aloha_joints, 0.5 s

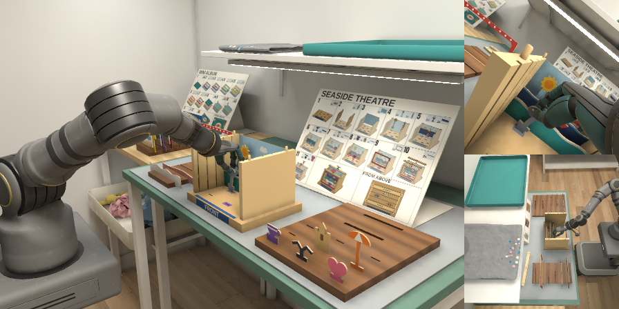R joints 68 59 86 123 -123 39 89, 546 57 93, 28 18 -94, 96 -1 29, 0, tips 13 37 102, 18 48 106, 3 48 105. Torso joints 474. Base. Camera -33 -779 445, 55 78 -29, 81 -58 -2
[1.184, 1.024, 1.493, 2.152, -2.141, 0.672, 1.562, 0.00, 0.013, 0.037, 0.102, 0.018, 0.048, 0.106, 0.003, 0.048, 0.105, 0.474, 0.000, 0.000, 0.000]

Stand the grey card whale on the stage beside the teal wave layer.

[1.151, 1.013, 1.472, 2.171, -2.207, 0.724, 1.584, 0.00, 0.014, 0.048, 0.097, 0.017, 0.041, 0.104, 0.004, 0.044, 0.103, 0.474, 0.000, 0.000, 0.000]
